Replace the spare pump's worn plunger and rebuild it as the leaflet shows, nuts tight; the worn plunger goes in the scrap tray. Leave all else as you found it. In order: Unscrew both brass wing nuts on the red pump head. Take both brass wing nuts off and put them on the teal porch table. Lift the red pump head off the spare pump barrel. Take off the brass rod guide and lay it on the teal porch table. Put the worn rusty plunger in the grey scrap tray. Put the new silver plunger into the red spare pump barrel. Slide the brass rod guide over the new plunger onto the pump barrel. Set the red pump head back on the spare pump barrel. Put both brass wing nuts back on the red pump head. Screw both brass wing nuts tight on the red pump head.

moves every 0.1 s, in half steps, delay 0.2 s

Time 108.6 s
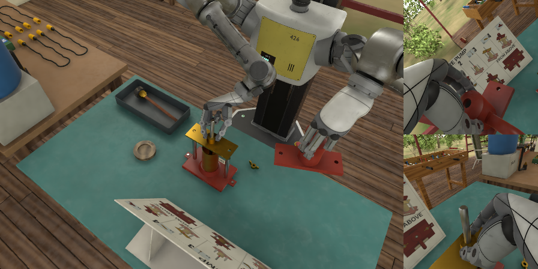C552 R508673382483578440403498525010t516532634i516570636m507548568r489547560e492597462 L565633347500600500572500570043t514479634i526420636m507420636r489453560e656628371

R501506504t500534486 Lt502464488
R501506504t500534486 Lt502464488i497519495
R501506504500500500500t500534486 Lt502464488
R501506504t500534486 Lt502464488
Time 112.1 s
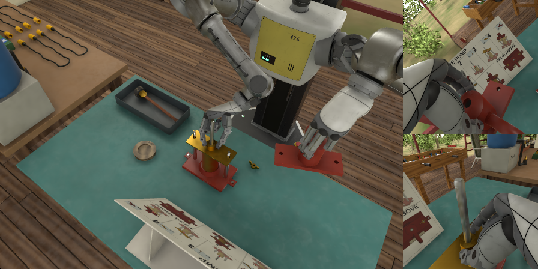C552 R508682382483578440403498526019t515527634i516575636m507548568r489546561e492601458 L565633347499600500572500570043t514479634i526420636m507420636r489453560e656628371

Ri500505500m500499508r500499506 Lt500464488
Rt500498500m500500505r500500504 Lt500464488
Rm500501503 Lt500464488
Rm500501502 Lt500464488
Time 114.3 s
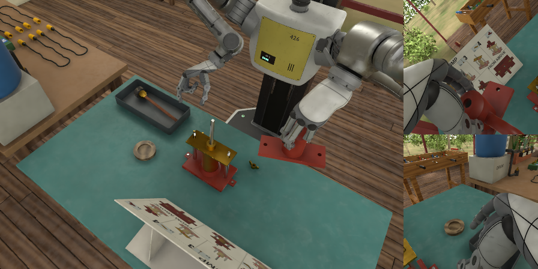C552 R490679425489582444401493509043t512511634i516592635m507547580r489543571e469591495 L552632355500600501578499563043t514479634i525420636m507420636r489453560e642627368

R504510499514466509500e492500518 L413486557501516503500t500464488
R506510500514466507500 L414488555502518501500t500464488
R505510498514466507500 L415488556502518501500t500464488
R506510496514466507500 L415488556501518503500t499464488
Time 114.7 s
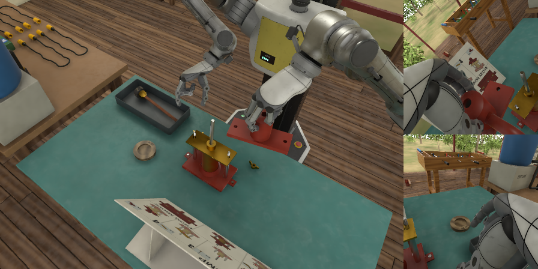C552 R491682425497588452402487482046t512509633i516594635m507547580r489543571e467590499 L533631366500600503585499552043t514479634i525420636m507420636r489453560e624625368

R506510496513468506500 L416488554501516503500t499464488
R505508498512468508500 L424490550501514503500t499464488
R508508496514466509500e495500513 L437496542501512503500t499464488
R510510495514466507500e496498511 L466506524501508503500t499464488
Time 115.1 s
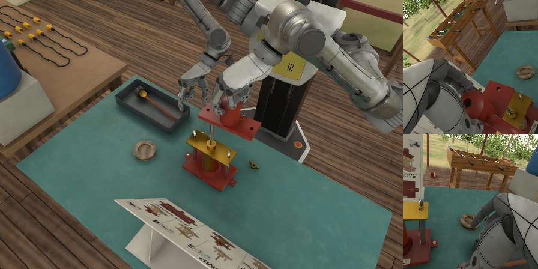C552 R492685424503592462411485457046t512509633i516594635m507547580r489543571e465591503 L514630378500600504591498541043t514479634i525420636m507420636r489453560e607624371

R508510494514466507500e495502509 L492514510t499464488
R508510494514466507500e495504509 L504508501t499464488
R508510494513468506500 L504496499500500500500t499464488
R508508494512468508500 Lt499464488
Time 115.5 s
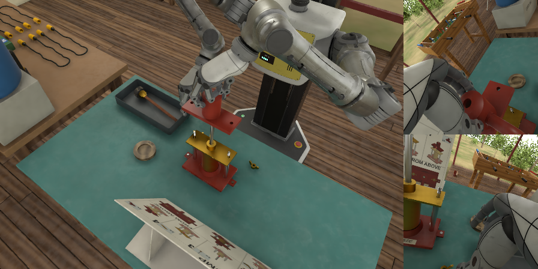C552 R494688423506596474426486434046t512509633i516594635m507547580r489543571e464591505 L507634382499600505593499536043t514479634i525420636m507420636r489453561e604626372

R508510496514466509500 Lt499464488
R510510495514466507500 Lt499464488
R510510495514466507500 Lt499464488
R508510494513468506500e508496488 Lt499464488
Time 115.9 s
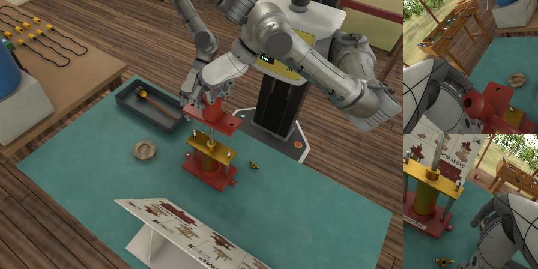C552 R495691422504599486446491416046t512509633i516594635m507547580r489543571e465590505 L507634382499600505593499536043t514479634i525420636m507420636r489453560e604626372

R508510494513468506500 Lt499464488
R510508497511472506500 Lt499464488
R507506498509480505500 L503492503t499464488
L503492503t499464488
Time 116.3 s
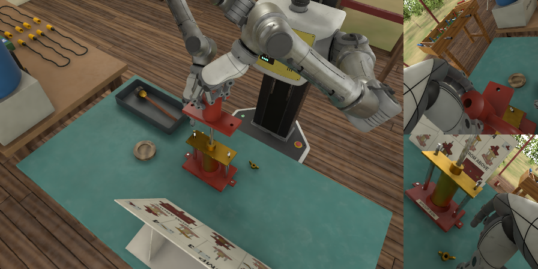C552 R497693421501600497468498405046t512509633i516594635m507547580r489543571e466589503 L507634382499600505593499536043t514479634i525420636m507420636r489453560e604626372

R502498501500498500500 Lt499464488i498519495
Lt499464488
Lt499464488
Lt499464488
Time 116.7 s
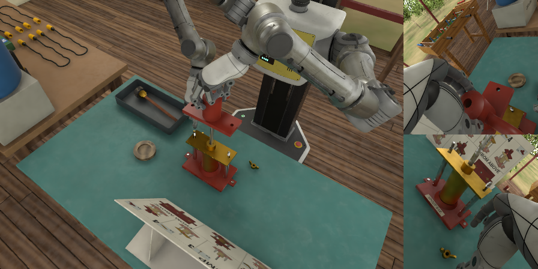C552 R497694420500600500474500403046t512509633i516594635m507547580r489543571e467589503 L507634382499600505593499536043t514479634i526420636m507420636r489453560e604626372

Lt499464488
R503500503 L504492501t499464488
R506500502 L506492502t499464488
Lt499464488
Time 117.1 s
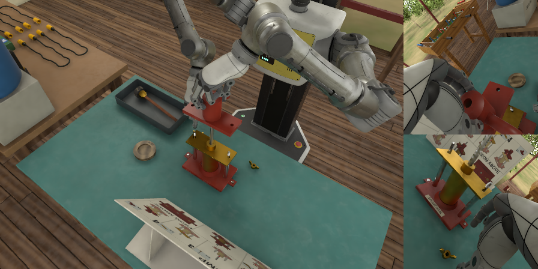C552 R497694420500600500474500403046t512509633i516594635m507547580r489543571e467589503 L507634382499600505593499536043t514479634i526420636m507420636r489453560e604626372

L504490501t499464488
R501498503 Lt499464488
Lt498464488
L504502501502500501500t498464488
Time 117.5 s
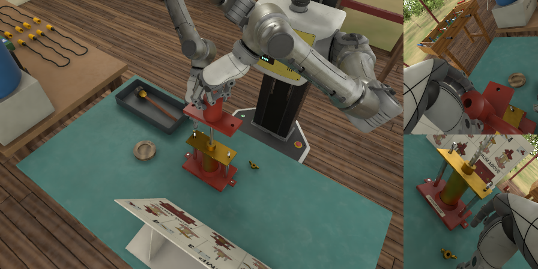C552 R497694420500600500474500403046t512509633i516594635m507547580r489543571e467589502 L507634382499600505593499536043t514479634i526420636m507420636r489453560e604626371

L506518500506502502500t498464488
L506534500t498464488
L504544499t498464488
L503550503t498464488
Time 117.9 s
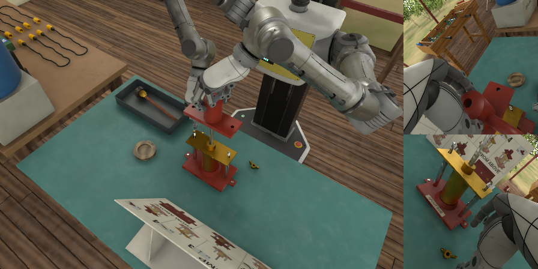C552 R497694420500600500474500403046t512509633i516594635m507547580r489543571e467589502 L508638382499600507593499535043t514479634i526420636m507420636r489453560e606630370

L501550503502500501500t498464488
L501542503t498464488
L502532501t498464488
L503524503t498464488e501526496
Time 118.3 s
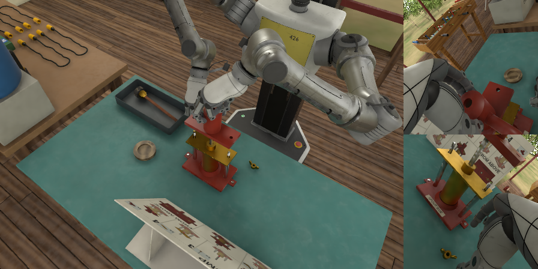C552 R497694420500600500474500403046t512509633i516594635m507547580r489543571e467589502 L508650382498600508594499535043t514479634i526420636m507420636r489453561e608637368

L503520503t498464488
L501518503t498464488
L501516503t498464488
L503508503t498464488
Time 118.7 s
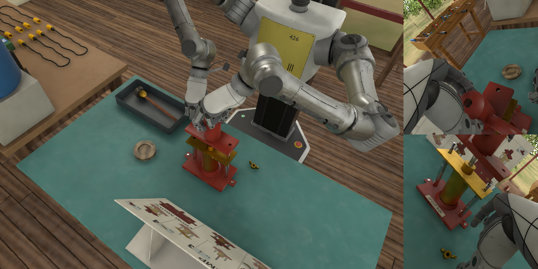C552 R497694420500600500474500403046t512509633i516594635m507547580r489543571e467589502 L508658382498600508593499535043t514479634i526420636m507420636r489453560e609642367

Lt498464488
Lt498464488
Lt498464488
Lt498464488
